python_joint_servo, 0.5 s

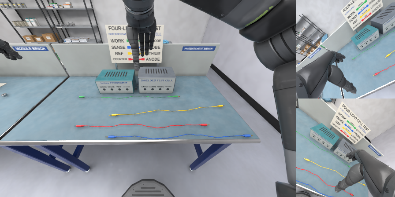R joints 126 11 -77 88 -94 102 -104, 435 35 395, 0 0 -100, 100 0 0, 96, tips 15 -12 123, 21 106 124, 4 106 125, -13 107 122, -28 104 102. L joints 6 114 25 89 110 -80 10, 407 475 394, 0 0 -100, -100 0 0, 96, tips 15 12 123, 21 -106 124, 4 -99 125, -13 -104 122, -28 -104 103. Torso joints 280. Base. Head 0 40. Camera 101 3 524, 73 0 -68, 0 -100 0
right.servo_j([2.202, 0.189, -1.352, 1.531, -1.641, 1.776, -1.816])
right.gripper.move(0.096)
right.move_thumb(0.015, -0.012, 0.123)
right.move_index(0.021, 0.106, 0.124)
right.move_middle(0.004, 0.106, 0.125)
right.move_ring(-0.013, 0.107, 0.122)
right.move_little(-0.028, 0.104, 0.102)
left.servo_j([0.100, 1.991, 0.443, 1.560, 1.922, -1.388, 0.169])
left.gripper.move(0.096)
left.move_thumb(0.015, 0.012, 0.123)
left.move_index(0.021, -0.106, 0.124)
left.move_middle(0.004, -0.099, 0.125)
left.move_ring(-0.013, -0.104, 0.122)
left.move_little(-0.028, -0.104, 0.103)
torso.move(0.280)
base.move(0.000, 0.000, 0.000)
head.move(-0.002, 0.699)

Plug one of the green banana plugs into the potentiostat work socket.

left.gripper.move(0.072)
left.move_index(0.016, -0.106, 0.124)
left.move_middle(0.006, -0.044, 0.075)
left.move_ring(-0.010, -0.039, 0.071)
left.move_little(-0.022, -0.038, 0.063)
